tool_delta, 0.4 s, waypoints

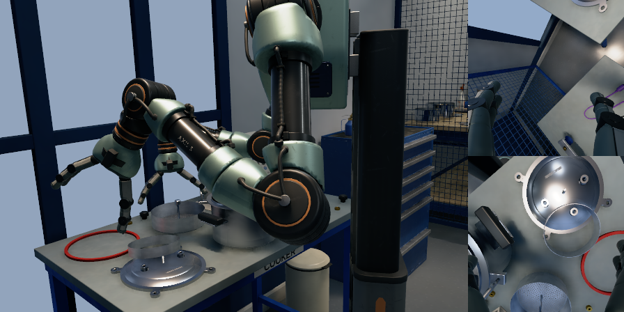R -205 386 1234, 6 99 -12, -97 3 -24, 126, tips 0 -99 128, 12 99 131, -12 98 131. L -281 237 755, -57 81 13, 79 58 -19, 126, tips 0 75 145, 12 -74 147, -12 -74 147. Base. Camera 556, -1 20 98, 100 4 0

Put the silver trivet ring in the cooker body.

R500571555500504484500t500500500i500500500m500501500 L501500500 B500500500
